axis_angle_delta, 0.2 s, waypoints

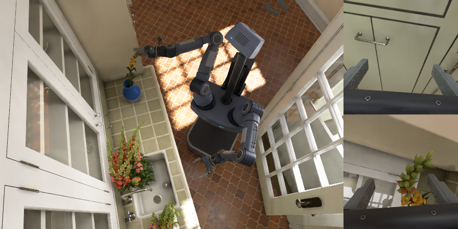R 135 -639 1313, 40 -91 -12, -40 -6 -91, 90. L 515 40 746, 73 -54 -42, -60 -80 0, 110. Camera 869 100 2443, -35 -25 -90, -50 87 -4

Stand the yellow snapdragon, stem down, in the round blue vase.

right position: -0.2 0.3 -0.1; gripper: 11.0
left position: 0.0 0.0 0.0
